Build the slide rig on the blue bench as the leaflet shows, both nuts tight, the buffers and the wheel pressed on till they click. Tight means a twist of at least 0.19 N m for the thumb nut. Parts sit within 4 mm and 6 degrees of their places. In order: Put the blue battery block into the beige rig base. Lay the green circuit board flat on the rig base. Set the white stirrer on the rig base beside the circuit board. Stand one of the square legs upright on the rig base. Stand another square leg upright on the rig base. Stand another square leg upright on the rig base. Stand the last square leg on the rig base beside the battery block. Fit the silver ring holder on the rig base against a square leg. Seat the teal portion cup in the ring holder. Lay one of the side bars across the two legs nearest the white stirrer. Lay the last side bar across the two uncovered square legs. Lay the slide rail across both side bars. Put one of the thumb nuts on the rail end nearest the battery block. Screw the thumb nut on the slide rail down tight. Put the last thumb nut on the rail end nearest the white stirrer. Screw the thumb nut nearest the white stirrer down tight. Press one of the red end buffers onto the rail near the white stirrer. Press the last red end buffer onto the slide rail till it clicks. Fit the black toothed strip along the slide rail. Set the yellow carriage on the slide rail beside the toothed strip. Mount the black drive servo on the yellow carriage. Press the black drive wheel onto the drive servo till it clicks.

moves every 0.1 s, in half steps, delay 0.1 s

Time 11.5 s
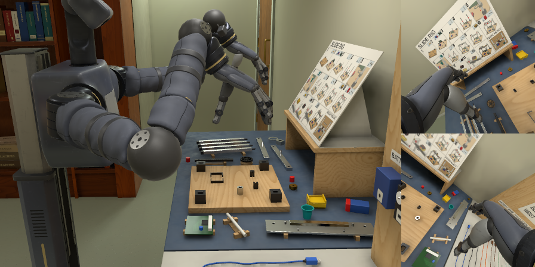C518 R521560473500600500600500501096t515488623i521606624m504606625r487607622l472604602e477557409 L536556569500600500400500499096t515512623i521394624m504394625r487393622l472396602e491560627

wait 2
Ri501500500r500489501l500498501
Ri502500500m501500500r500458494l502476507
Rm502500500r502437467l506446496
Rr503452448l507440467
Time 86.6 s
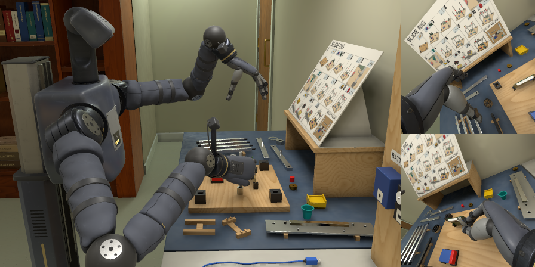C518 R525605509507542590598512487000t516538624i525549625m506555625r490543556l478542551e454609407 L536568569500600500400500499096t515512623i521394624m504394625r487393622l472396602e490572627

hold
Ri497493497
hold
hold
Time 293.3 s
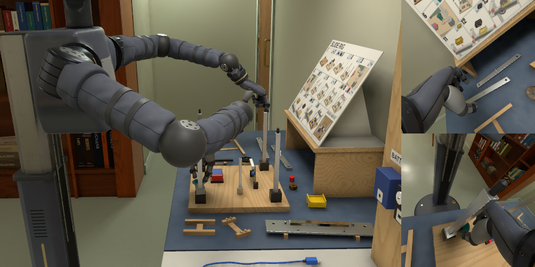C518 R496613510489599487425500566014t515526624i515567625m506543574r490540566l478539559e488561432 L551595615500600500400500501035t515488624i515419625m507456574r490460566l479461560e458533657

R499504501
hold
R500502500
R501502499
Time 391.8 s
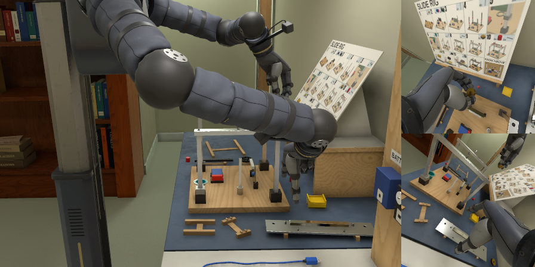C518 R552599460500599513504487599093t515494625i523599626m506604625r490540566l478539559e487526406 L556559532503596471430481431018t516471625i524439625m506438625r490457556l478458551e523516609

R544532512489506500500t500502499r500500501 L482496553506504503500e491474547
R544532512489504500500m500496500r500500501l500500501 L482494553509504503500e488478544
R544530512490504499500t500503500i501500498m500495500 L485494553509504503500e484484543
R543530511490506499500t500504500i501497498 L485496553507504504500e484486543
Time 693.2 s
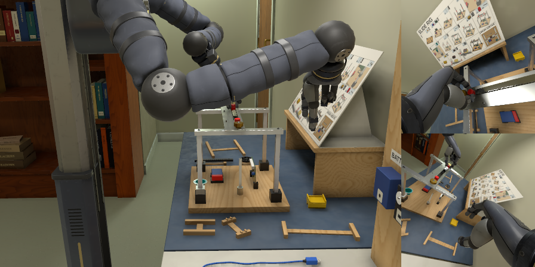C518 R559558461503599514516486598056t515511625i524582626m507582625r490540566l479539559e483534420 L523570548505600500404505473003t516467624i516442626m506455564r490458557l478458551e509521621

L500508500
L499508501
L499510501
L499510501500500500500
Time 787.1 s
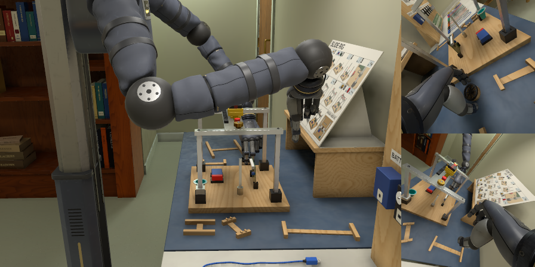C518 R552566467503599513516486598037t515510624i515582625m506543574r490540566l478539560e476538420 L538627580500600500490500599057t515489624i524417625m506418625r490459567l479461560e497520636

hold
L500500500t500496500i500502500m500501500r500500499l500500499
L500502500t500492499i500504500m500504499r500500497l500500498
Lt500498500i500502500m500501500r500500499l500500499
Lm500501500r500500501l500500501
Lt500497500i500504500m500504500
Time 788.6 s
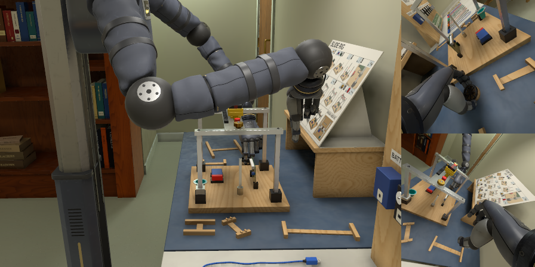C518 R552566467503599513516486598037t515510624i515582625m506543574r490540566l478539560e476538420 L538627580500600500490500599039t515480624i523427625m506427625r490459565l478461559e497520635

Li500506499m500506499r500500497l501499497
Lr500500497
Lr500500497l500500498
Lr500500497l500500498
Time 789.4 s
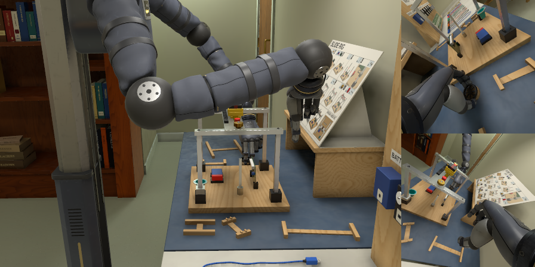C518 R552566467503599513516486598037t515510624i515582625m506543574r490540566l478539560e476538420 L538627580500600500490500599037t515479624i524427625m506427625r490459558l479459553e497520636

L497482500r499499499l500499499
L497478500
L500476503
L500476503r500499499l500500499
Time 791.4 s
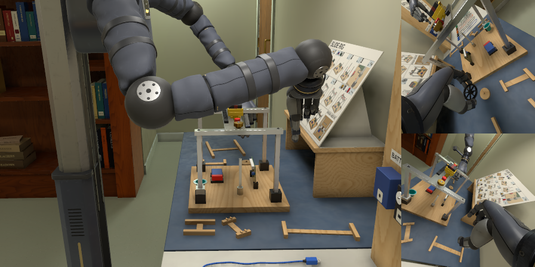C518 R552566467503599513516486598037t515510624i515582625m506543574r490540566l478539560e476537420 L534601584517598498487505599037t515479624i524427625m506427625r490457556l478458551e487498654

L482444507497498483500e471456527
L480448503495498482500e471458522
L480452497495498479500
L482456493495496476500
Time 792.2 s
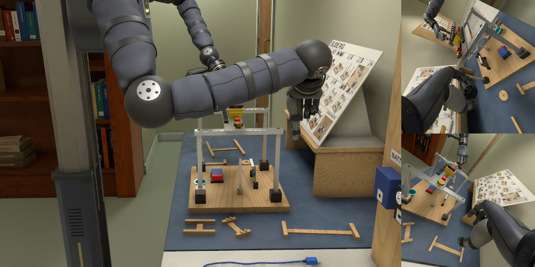C518 R552566467503599513516486598037t515510624i515582625m506543574r490540566l478539560e476537420 L529580584546588494485514598037t515479624i524427625m506427625r490457556l478458551e479483660

L486456492494496475500e448508516
L487458493495496476500e446510515
L487458493497496475500e453508511
L486460489495496473500e461508509
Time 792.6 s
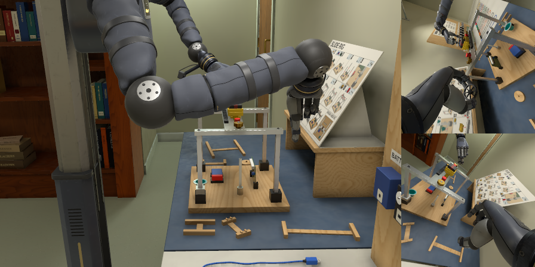C518 R552566467503599513516486598037t515510624i515582625m506543574r490540566l478539560e476537420 L526569582565576493485521597037t515479624i524427625m506427625r490457556l478458551e466485664

L484462482495498473500e473510505
L483468475495498473500e492514500
L481478462495496473500e517526494
L478488454494496475500e532542487
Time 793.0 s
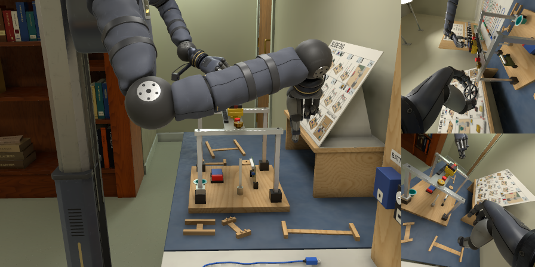C518 R552566467503599513516486598037t515510624i515582625m506543574r490540566l478539560e476537420 L523561578577563493488526596037t515479624i524427625m506427625r490457556l478458551e462487665

L478494451495496476500e537552483
L478494451497496475500e535560478
L477492449495496473500e531566474
L477492449495496473500
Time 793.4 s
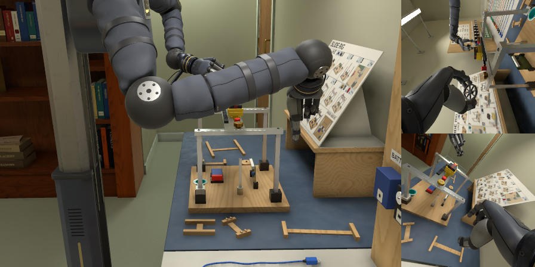C518 R552566467503599513516486598037t515510624i515582625m506543574r490540566l478539560e476537420 L519558567589545494490532594037t515479624i524427625m506427625r490457556l478458551e471501660

L477490449495496473500
L478492448495498476500
L479498447497498477500
L481506448495496479500
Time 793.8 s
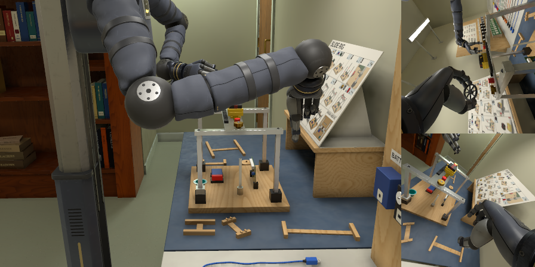C518 R552566467503599513516486598037t515510624i515582625m506543574r490540566l478539560e476537420 L514556555596527495495537593037t515479624i524427625m506427625r490457556l478458551e477516651

L481514445495496482500
L482516444497498483500e519566440
L485516444497498483500e518560439
L485518444498498484500e509556439
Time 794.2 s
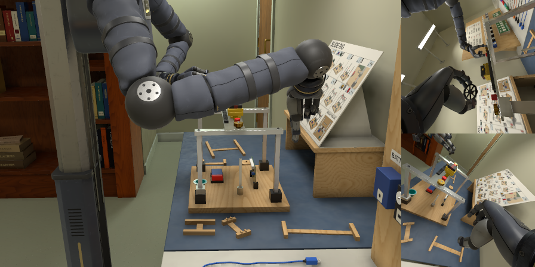C518 R552566467503599513516486598037t515510624i515582625m506543574r490540566l478539560e476538420 L510558543599513497498540592037t515479624i524427625m506427625r490457556l478458551e481531638

L486520445498498484500e503554439
L488522446498498484500e501548439
L497526458498498490500
L504528470499500496500
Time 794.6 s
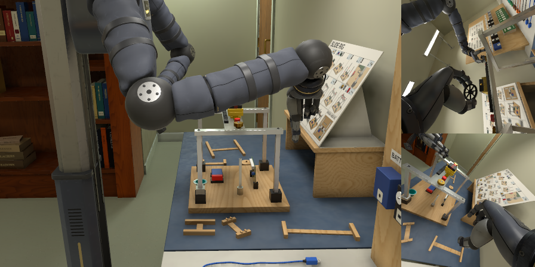C518 R552566467503599513516486598037t515510624i515582625m506543574r490540566l478539560e476537420 L508562531600501499501541591037t515479624i524427625m506427625r490457556l478458551e481541625

L508524480
L507516487
L504508496
L501502499
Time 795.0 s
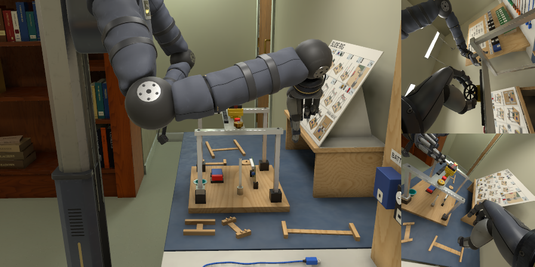C518 R552566467503599513516486598037t515510624i515582625m506543574r490540566l478539560e476537420 L510566528600500499501542591037t515479624i524427625m506427625r490457556l478458551e481543622

hold
hold
hold
L503500500
L506500500
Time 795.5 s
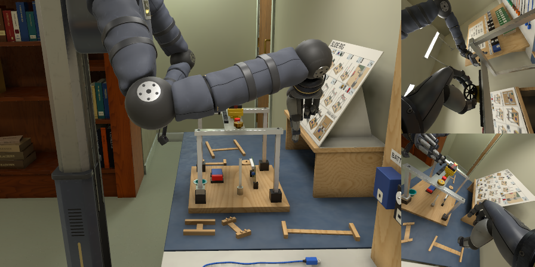C518 R552566467503599513516486598037t515510624i515582625m506543574r490540566l478539560e476537420 L510566527600500499501542591037t515479624i524427625m506427625r490457556l478458551e482543622

L507500501
L506500500
L506502497
L506500497
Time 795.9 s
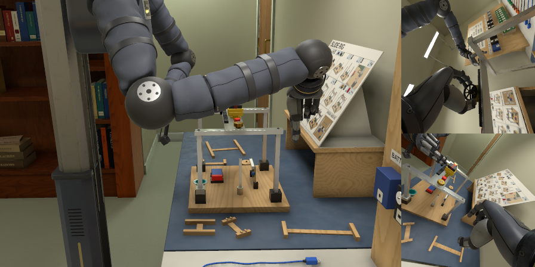C518 R552566467503599513516486598037t515510624i515582625m506543574r490540566l478539560e476537420 L511567527600500499501542591037t515479624i524427625m506427625r490457556l478458551e482543622

L506500500
L504500501
hold
hold
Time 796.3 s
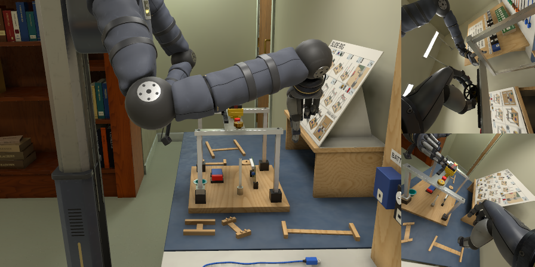C518 R552566467503599513516486598037t515510624i515582625m506543574r490540566l478539560e476537420 L512567527600500499501542591037t515479624i524427625m506427625r490457556l478458551e482543622

L500498500
hold
hold
Lm500506498
hold
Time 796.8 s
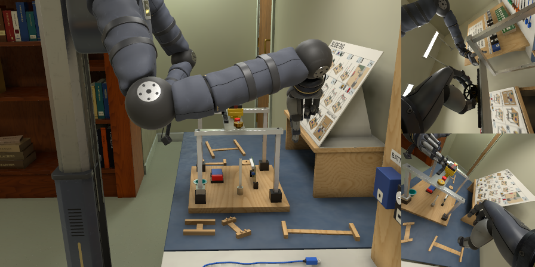C518 R552566467503599513516486598037t515510624i515582625m506543574r490540566l478539560e476537420 L512567527600500499501542591037t515479624i524427625m506427625r490457556l478458551e482543622

L499498501
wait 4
L501500501
hold
L503498500
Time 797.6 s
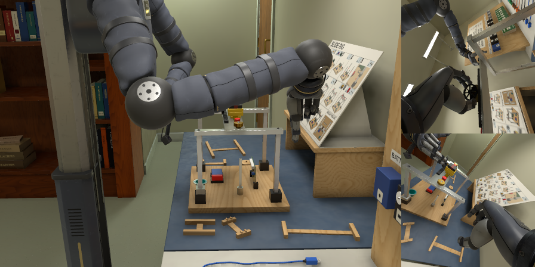C518 R552566467503599513516486598037t515510624i515582625m506543574r490540566l478539560e476537420 L512566528600500499501542591037t515479624i524427625m506427625r490457556l478458551e482543622

hold
L503500500
hold
L503500500
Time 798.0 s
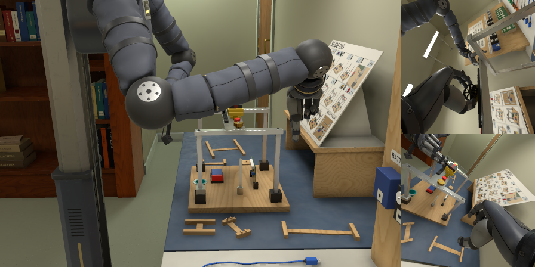C518 R552566467503599513516486598037t515510624i515582625m506543574r490540566l478539560e476537420 L513566527600500499501542591037t515479624i524427625m506427625r490457556l478458551e483543622

hold
hold
hold
R497494511 L500500500
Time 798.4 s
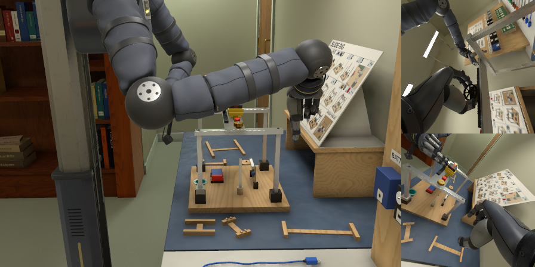C518 R552566467503599513516486598037t515510624i515582625m506543574r490540566l478539560e476537420 L513566527600500499501542591037t515479624i524427625m506427625r490457556l478458551e483543622

R492486523
R489480534497498500500
R488478541496496501500
R489476545496496501500
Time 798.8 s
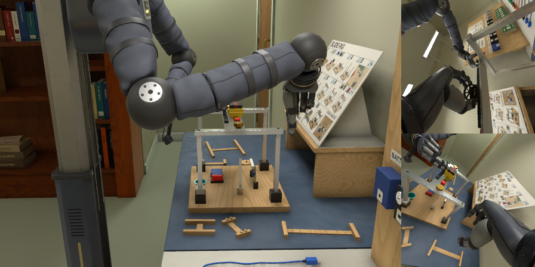C518 R550562474502599512514488598037t515510624i515582625m506543574r490540566l478539560e477538421 L513566527600500499501542591037t515479624i524427625m506427625r490457556l478458551e483543622

R488476547497496500500
R487478548497496500500
R484478548497496500500
R484478545497496500500
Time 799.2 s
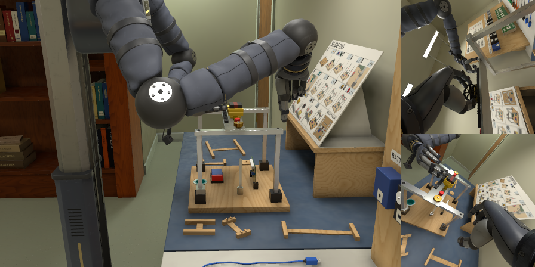C518 R547557484502600509511491599037t515510624i515582625m506543574r490540566l478539560e480538424 L513566527600500499501542591037t515479624i524427625m506427625r490457556l478458551e483543622

R486478543497496500500
R486478543496496501500
R484480543
R479488544497498500500
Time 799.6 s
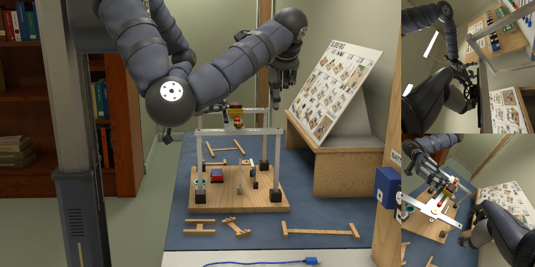C518 R544553494501600506509494599037t515510624i515582625m506543574r490540566l478539560e485539427 L513566527600500499501542591037t515479624i524427625m506427625r490457556l478458551e483543622

R475496548497496500500t500501500
R474500547497496500500
R474500547497496500500
R472500548
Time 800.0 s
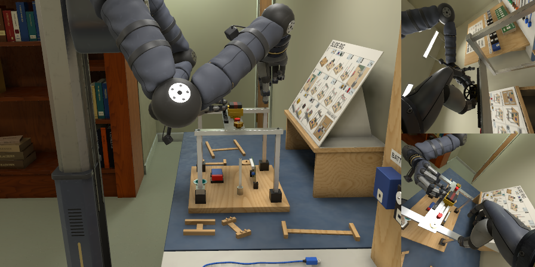C518 R538552504501600504506496600037t515511624i515582625m506543574r490540566l478539560e487541432 L513566527600500499501542591037t515479624i524427625m506427625r490457556l478458551e483543622

R472500548499496501500t500501500i500499500
R472502546497496500500e509514531
R475502546497496500500e509514534
R475502546497498500500
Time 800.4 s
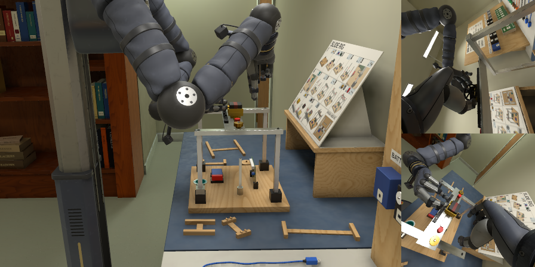C518 R532553514501600502503498600036t515512624i515582625m506543574r490540566l478539560e488543438 L513566527600500499501542591037t515479624i524427625m506427625r490457556l478458551e483543622

R475502543497498500500 L500500500
R474508541497496500500
R477514539i500499500
R481518531i500499500
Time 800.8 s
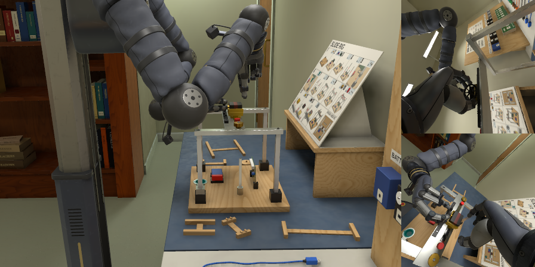C518 R527554523501600500501500600036t515512624i515581625m506543574r490540566l478539560e489545444 L513566527600500499501542591037t515479624i524427625m506427625r490457556l478458551e483543622

R483520523i500500499
R486518517i500501500
R492512511i500501500
R497506506
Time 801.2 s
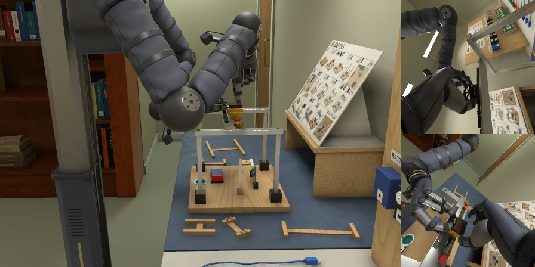C518 R524558527501600500501500600036t515512624i515582625m506543574r490540566l478539560e487547446 L513566527600500499501542591037t515479624i524427625m506427625r490457556l478458551e483543622

hold
hold
hold
R499502499i500499500
R499506499t500501500
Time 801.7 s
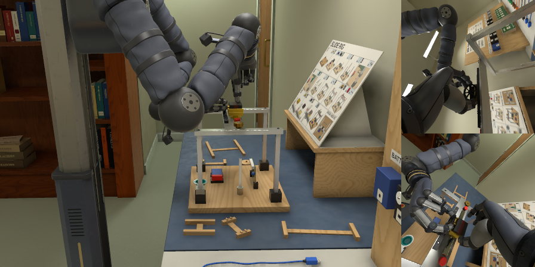C518 R524559527501600500501500600036t515512624i515582625m506543574r490540566l478539560e487547446 L513566527600500499501542591037t515479624i524427625m506427625r490457556l478458551e483543622

R497510500t500506500i500495500m500500499r500500499l501500499
R497514500t500501500i500499500m500500501r501500500l501500500
R500514500m500500501r500500501
R500512500t500499500i500501500r500500501
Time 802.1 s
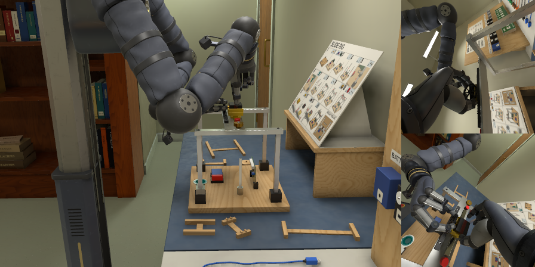C518 R523561527501600500501500600032t515514624i515579625m506543574r490540566l479539560e486548446 L513566527600500499501542591037t515479624i524427625m506427625r490457556l478458551e483543622

R500510500
R500508500
R499506501
R499504501
